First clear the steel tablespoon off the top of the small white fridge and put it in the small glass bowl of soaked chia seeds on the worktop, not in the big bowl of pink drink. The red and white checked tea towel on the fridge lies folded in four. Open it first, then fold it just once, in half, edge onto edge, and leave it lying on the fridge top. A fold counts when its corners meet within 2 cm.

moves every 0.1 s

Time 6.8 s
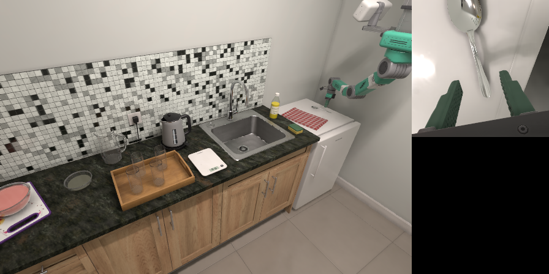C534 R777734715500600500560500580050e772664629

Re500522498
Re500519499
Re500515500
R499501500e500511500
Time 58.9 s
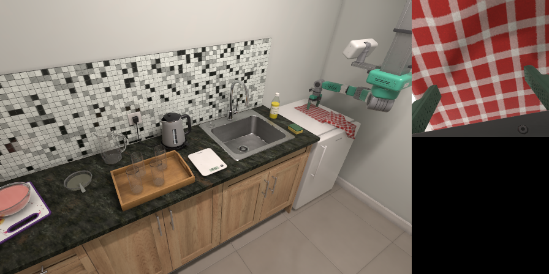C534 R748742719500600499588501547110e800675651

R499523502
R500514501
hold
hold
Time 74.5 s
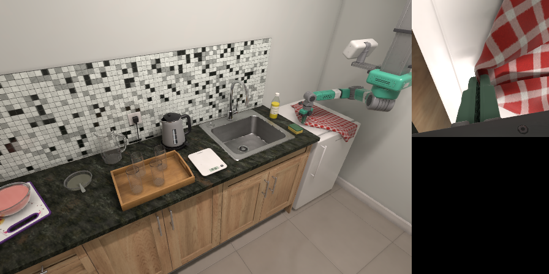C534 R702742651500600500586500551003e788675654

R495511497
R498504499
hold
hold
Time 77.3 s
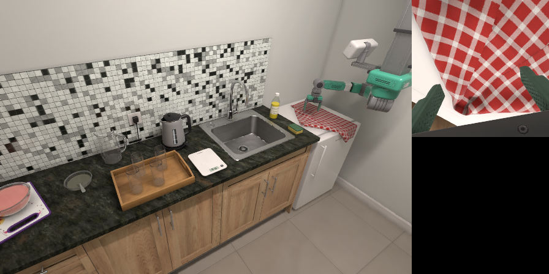C534 R724722674500600499598500482100e806667650

R521494522500519500500e512497495
R521494522501519500500
R521493522501519500500
R520493521500518500500
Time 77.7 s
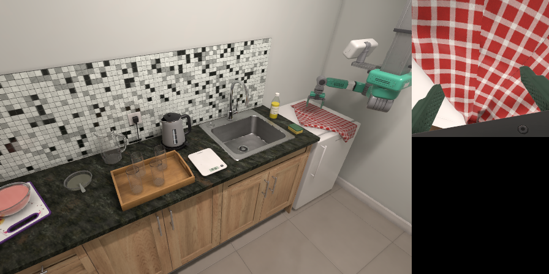C534 R732720683500600500590500456100e811666648

R520494521500518500500
R518495518500516500500
R514495515500513499500e505496498
R510497511500509499500e504493499
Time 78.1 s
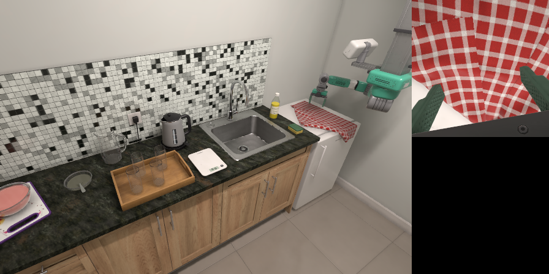C534 R739718690500600499579500439100e814666647

R506498508500506500500e503496499
R504499504
R502499501500501500500
hold
hold
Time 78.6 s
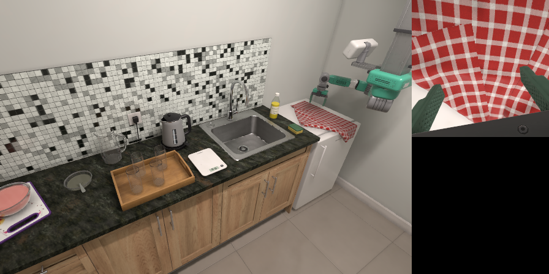C534 R740717692499600499576500435100e814664647

R501512505500501500460
R503525511500501500460
R505536516500501500460
R505539518501502500480
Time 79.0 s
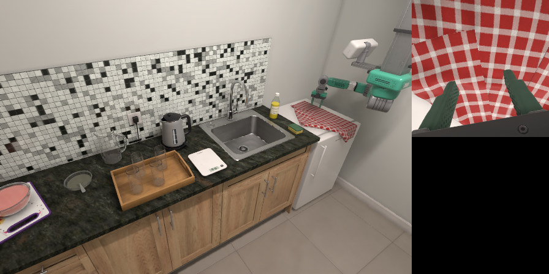C534 R742726695500600499576500435059e813669647

R505539517e493516500
R504534514e494512500
R503528509500501500500e495510500
R501523505
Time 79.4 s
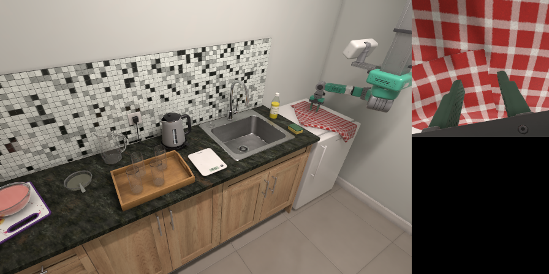C534 R743740701500600499574500433044e810675647

R501520502
R500517501501500500500
R500510500
hold
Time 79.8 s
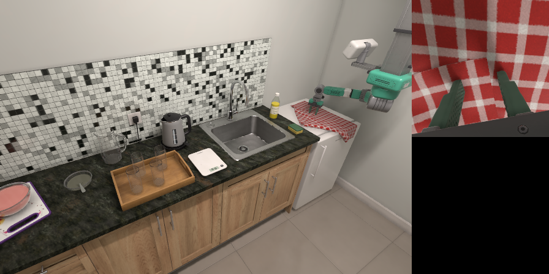C534 R743746702500600499574500433044e809678646

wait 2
R500501500
R500502500
hold
R500501499500500500492
R501501500
R501502500499500500485
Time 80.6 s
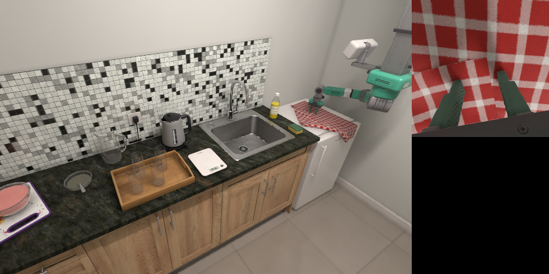C534 R743746702500600500574500433045e809678646

R499501501
R497501502500500500478
R497502503
R497502503500500499491
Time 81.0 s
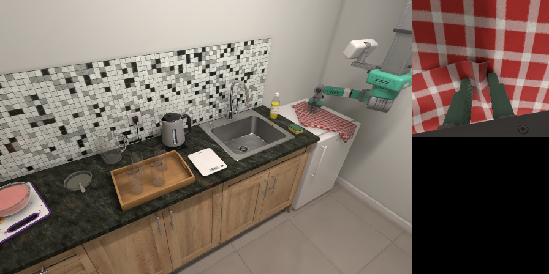C534 R743746702499600500574500433022e808678646

R497501503
R496501502500500500496
R496502502
R497502503500500500495
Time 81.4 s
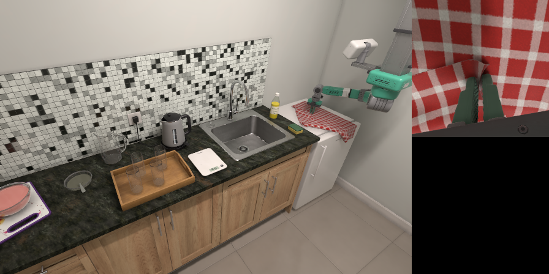C534 R742746704500600500574500433008e807678647

R496501503
R496501502
R495502502
R495502503
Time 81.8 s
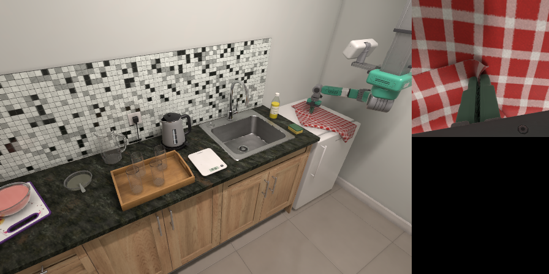C534 R740746705500600500574500433003e805678648

hold
hold
hold
hold
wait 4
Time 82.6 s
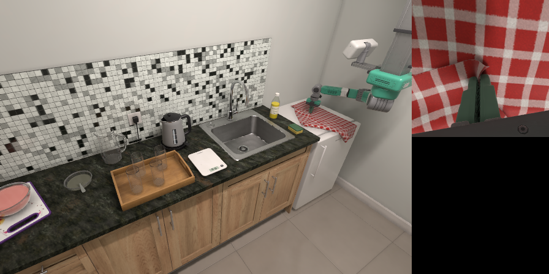C534 R739746705500600500574500433003e804678648

R493488500499497500500
R486474501499494500500
R480462503500491500500
R477457504500489500500e485476511
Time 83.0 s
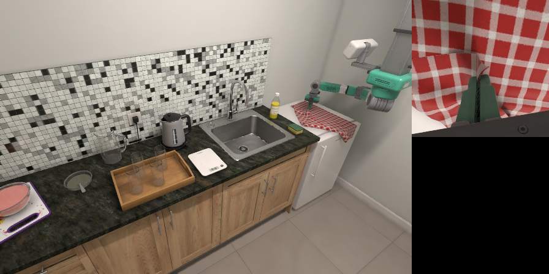C534 R734736706500600500580500440003e801674651

R473455504500487500500e480474512
R469457504500485500500e475475512
R465461503500483501500e472477511
R462465504500482500500
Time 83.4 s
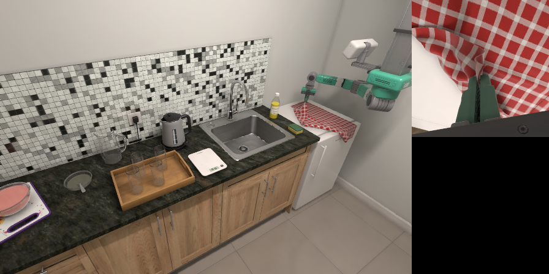C534 R721719707500600500591500459003e792664655

R459469505500482500500
R458475505500481500500
R458483505500480501500
R459490505500481500500
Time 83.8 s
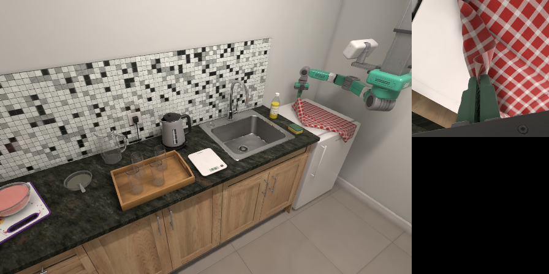C534 R704710710500600499599500485003e776658658

R460500504501481500500
R460508504501481500500e457496497
R461516504501480501500
R461522505501481501500
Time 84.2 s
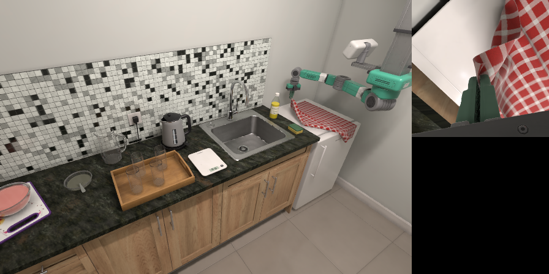C534 R688713711500600499599500512003e757656657

R462529505503481501500
R462534504505482501500
R464539504507483502500
R467542504508485503500
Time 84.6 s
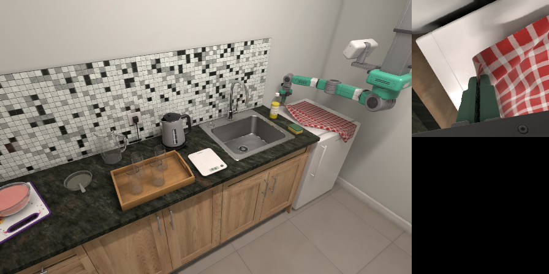C534 R673727713498600505593500536003e740662652

R471543504509487504500
R475541504510490505500
R481532503509493505500
R487524502507495503500
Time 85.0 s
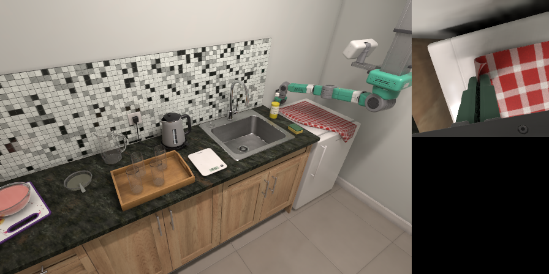C534 R664742714491598516588500548003e733670648

R493513502504497502500
hold
hold
hold
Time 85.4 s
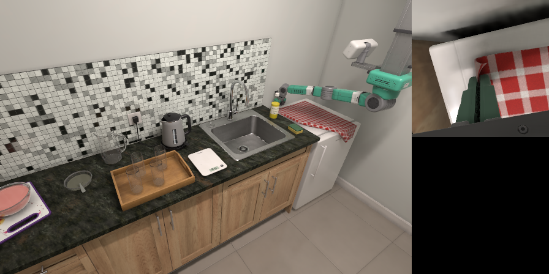C534 R663744714490598518587500550003e733672647

hold
hold
hold
R500500500500500500540
R500500500500500500540
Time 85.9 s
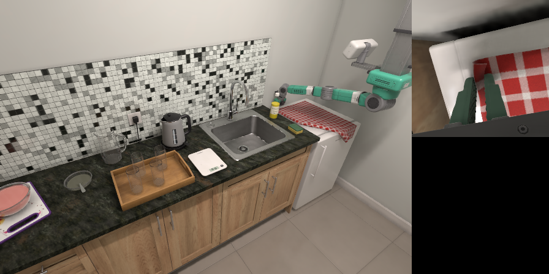C534 R663744714490598518587500550023e733672647

R500500500500500500540
R500500500500500500520
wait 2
R500498500
R500487500e504490504
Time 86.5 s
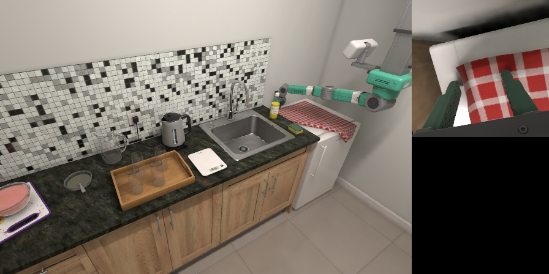C534 R663744714490598518587500550054e733672647

R501474500500499500540
R508466498499497500540
R518468494499494499525
R534476489499490498500
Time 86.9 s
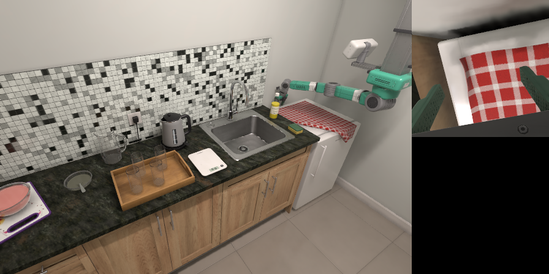C534 R666732713489598517585500553100e742666652

R546486485499486497500e564495517
R554493482498483497500e567496513
R555495482498482497500
R555495481498482497500
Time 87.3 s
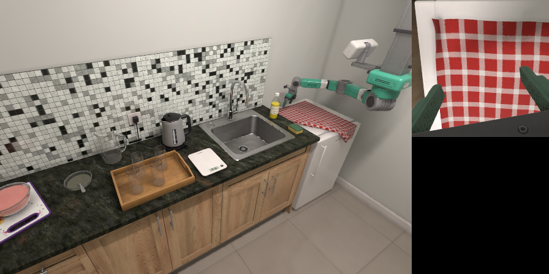C534 R685728707489598514571498570100e768664658

R556495481498482497500
R556495481498482497500e557498494
R555495482498482497500e555494491
R556495482498482497500e553494488
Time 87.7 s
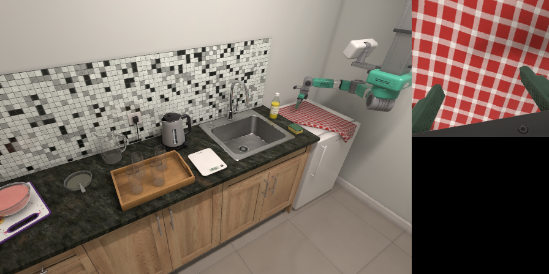C534 R707725699490599510552496585100e791664656

R556495481498482497500e551496485
R556494482498482497500e550495482
R556495482498482497500e547494480
R556494482498482497500e546493477
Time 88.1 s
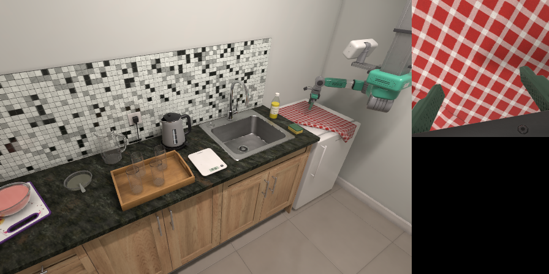C534 R730723692492599507529496596100e811661649

R556494481498482497500e545493474
R556495481498482497500e541494473
R555495482498483497500e539492471
R555494483498483497500
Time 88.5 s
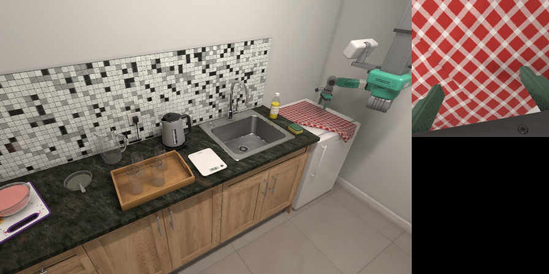C534 R752721684494600503505497600100e829659637

R555494483499482497500
R554494483499483497500
R550495483499484497500
R541496487498487498500e521492473
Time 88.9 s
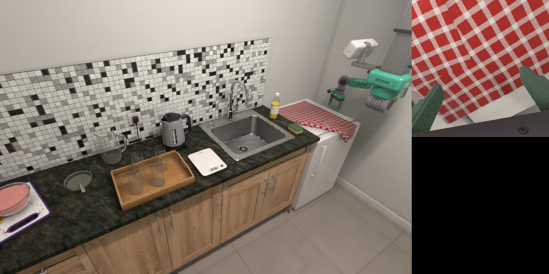C534 R773718677498600501481499598100e842656623

R531497490499490498500e515493479
R521497494499493499500e510493486
R514498495500495499500
R508499498
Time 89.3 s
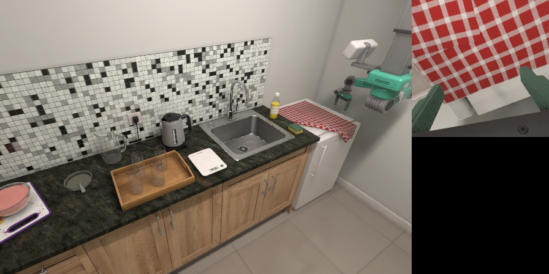C534 R783718674499600500470500595100e848654616

hold
hold
hold
hold
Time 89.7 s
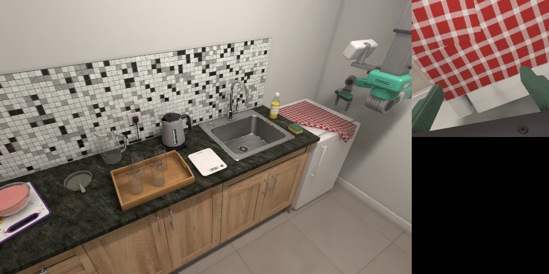C534 R784717674500600500470500595100e848653616

R492511497500500500460
R483523494500500500460
R474534491499500500460
R471538490500500500478
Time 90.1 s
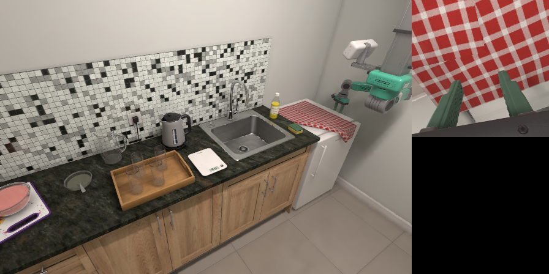C534 R777727672500600499470501595044e846658619

R472538491
R477535492
R485529495
R491525496e493511505
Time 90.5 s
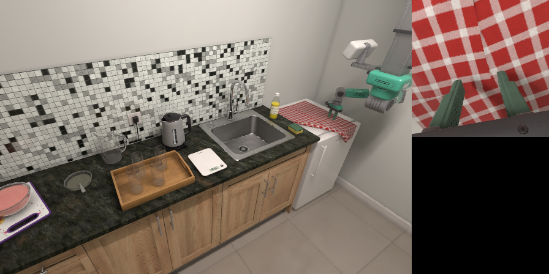C534 R768741669500600500470500595044e841667623

R496521498
R499517500500500500500
R500511500
hold
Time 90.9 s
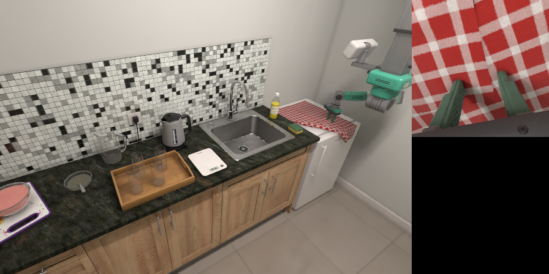C534 R768746669500600499470500595044e840670624

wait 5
R501501500
R500502499500500500493
R500501499
R500501499500500500490
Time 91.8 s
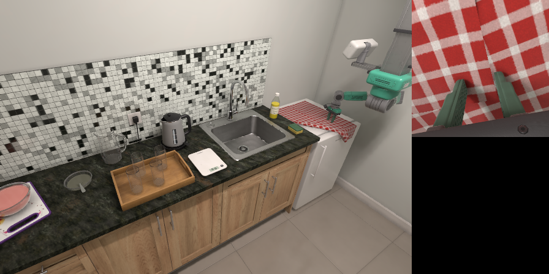C534 R768746669500600499470501595037e840670624

R501501497500500500490
R501501496500500500494
R501501495
R501501495500500500493
